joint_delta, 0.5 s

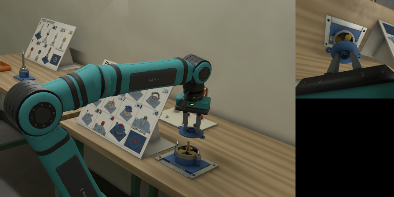R joints 65 -30 122 5 81 -35, 211 -278 136, 13 -7 -99, 50 87 0, 32. Base. Camera -1027 165 696, 92 -21 -33, -20 -98 5

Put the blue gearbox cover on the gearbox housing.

R508484527497494495492 B500500500
